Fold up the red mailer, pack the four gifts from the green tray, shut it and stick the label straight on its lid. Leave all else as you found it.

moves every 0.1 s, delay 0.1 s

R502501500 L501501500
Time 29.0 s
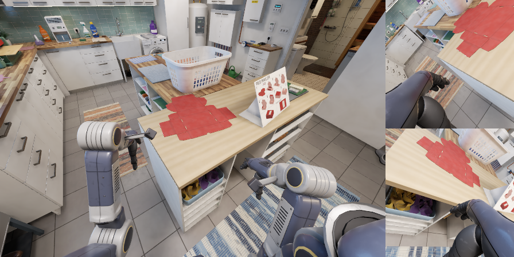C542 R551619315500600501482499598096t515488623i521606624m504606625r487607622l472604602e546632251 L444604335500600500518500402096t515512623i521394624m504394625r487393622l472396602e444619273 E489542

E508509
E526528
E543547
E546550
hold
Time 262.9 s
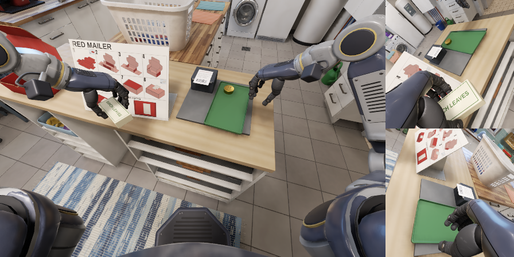C554 R551577344500600499433501574058t515511626i522584627m503585627r487587623l469585610e611570281 L439573324500600500425500433044t515486624i521426626m504427625r487427622l472430610e369555258 E500554

R493510552501508500500l502507497e482491529
R493510553501508500500e480492528
R493510553501507500500e477490529
R493510553501507500500l500500501
R493510553502507500500
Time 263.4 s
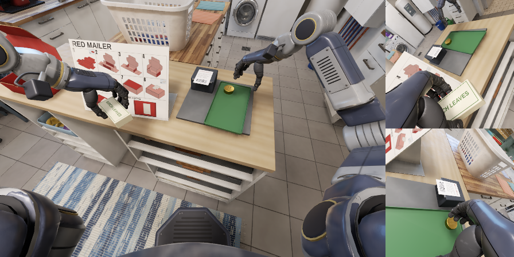C554 R547582373500600498443501582079t515500624i521594626m504594626r488594622l472595607e599565297 L439573324500600500425500433044t515486624i521426626m504427625r487427622l472430610e369555258 E500554

R494510552502508500500
R494514548501507499500
R495520540501506499500l500502499e470492521
R497531527501504500500e480503511
R499544512e492518500
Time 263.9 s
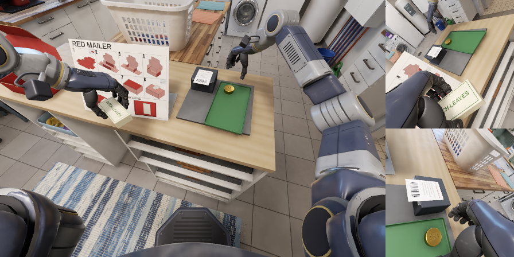C554 R544592400500600499454501589079t515500624i521594626m504594626r488594622l473593608e584563308 L439573324500600500425500433044t515486624i521426626m504427625r487427622l472430610e370555258 E500554

R500541502
R502521498
R501505498
R500500498501500500500
hold
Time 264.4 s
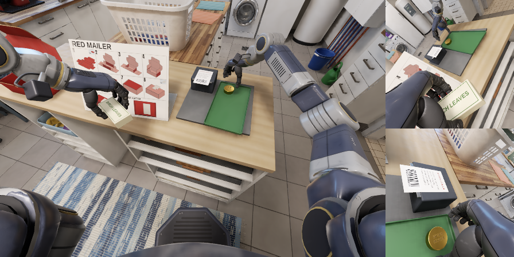C554 R544603400500600500454500589079t515500624i521594626m504594626r488594622l473593608e584569307 L439573324500600500425500433044t515486624i521426626m504427625r487427622l472430610e369555258 E500554

hold
R501516500 Lt500481497i500508498r499503499l499501499
R501530500
R500532499
R500524499
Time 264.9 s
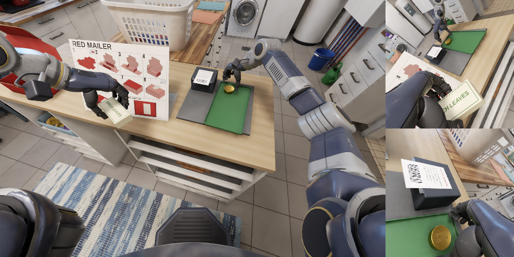C554 R544611401500600500454500589079t515500624i521594626m504594626r488594622l473593608e583574306 L439573324500600500425500433044t516486625i521426625m504427625r486428621l471431609e370555258 E500554

R500517499
R501512499
R501507498
hold
Lt499481497r500501500l501501500
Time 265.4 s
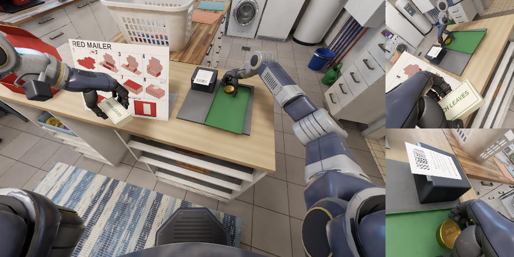C554 R544618401500600500454500589079t515500624i521594626m504594626r488594622l473593608e583576305 L439573324500600500425500433044t516486625i521426625m504427625r486428622l472431609e370555258 E500554

hold
Rt500505500i500498499m500496499r500496500l499495501
Rt500506500i500497499r500495500l499494501
Rt500506500i500497500m500495500r500495500l499494501
Rt500506500i500494500m500495500r500495500l500499499
Rt500505500i500494500m500495500r500495500l499502499
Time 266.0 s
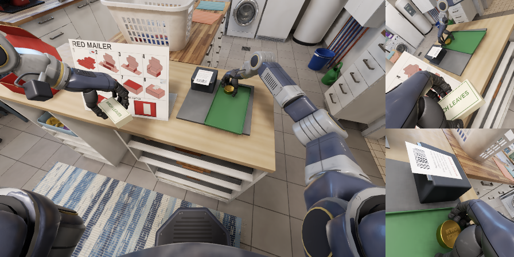C554 R544618401500600500454500589065t516508624i521588625m504587625r488587622l473582611e583576305 L439573324500600500425500433044t516486625i521426625m504427625r486428622l472431609e370555258 E500554

Rt499505500m500495500r500495500l499503498
Rt499505500i500495500m500495500r500495500l499504498
Rt500505500i500494500m500495500r500495500l499504498
Rt500504500m500495500r500495500l499508498
Rt500504500i500495500m500495500r500495500
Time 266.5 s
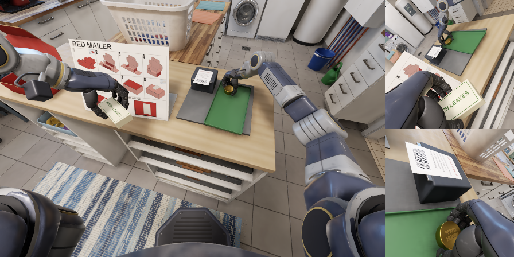C554 R544618401500600500454500589052t515514624i521580625m504581625r488580622l473584611e583576305 L439573324500600500425500433044t516486625i521426625m504427625r486428622l472431609e370555258 E500554

Rt500504500i500495500m500495500r500495500
Rt500499500m500501500r500495500
R500499499t500501500i501500500m501500500r500496500
R500492499t500508500i500498500m500498500 Lt498481497r501502500
R501481499t501515498i500495499m500496499
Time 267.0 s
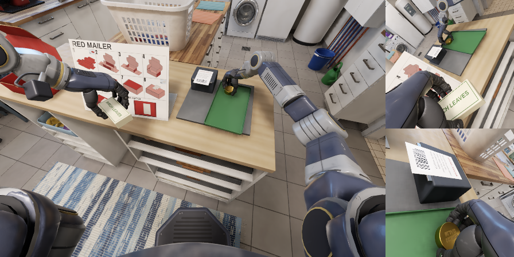C554 R544615401500600500454500589049t515515625i521578625m504580625r488574622l472590609e583576305 L439573324500600500425500433044t515486624i521426625m504427625r487428622l472431609e370555258 E500554

R501466499t501518497i500491499m500495499e503479505
R500455498m500494499
R500452494i500489499m500492499r500498500
R501456488500499500500
R504469473500496500500r500499500
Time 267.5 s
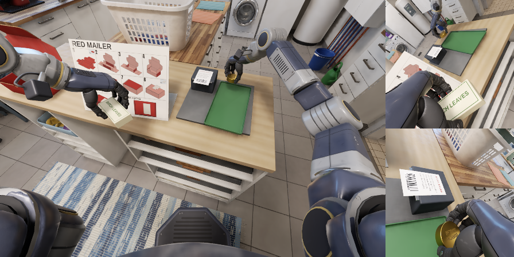C554 R544594399500600500453500589047t515517624i521577625m504579626r488572622l472590609e586565307 L439573324500600500425500433044t515486624i521426625m504427625r487427622l472431609e370555258 E500554

R507482457500494500500t501516497e529502481
R508488450499494500500e531506476
R507488449499493500500e528506475
R506488449499493501500e524507476
R506489449499493501500e522505476
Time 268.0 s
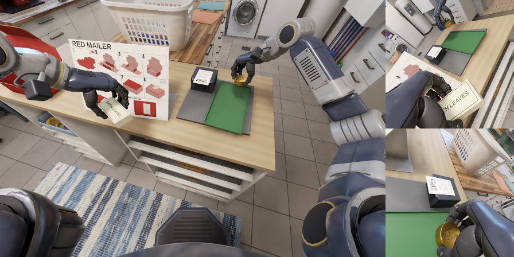C554 R548585371500600501443499582046t515516624i522577626m504579626r488572622l472590609e601568294 L439573324500600500425500433044t515486624i521426625m504427625r487427622l472431609e369555258 E500554

R506489449499493500500
R506489449499493500500
R506488449499493500500
R507488449499494500500e515503476 Lr500503499
R506488449499494500500e515501475
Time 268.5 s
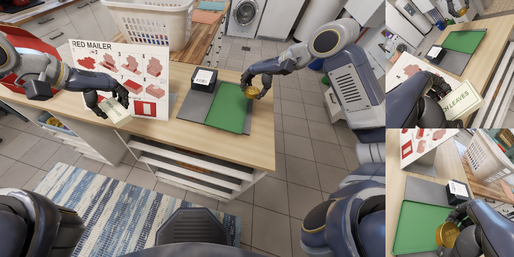C554 R551578344501600501433500574046t515516624i522577626m504579626r488572622l472590609e611572280 L439573324500600500425500433044t515486624i521427625m504427625r487428622l472431609e369555258 E500554

R506488449499493501500e512501477
R506488449499493501500e511503476
R506489453499493500500e510501478
R504494470
hold
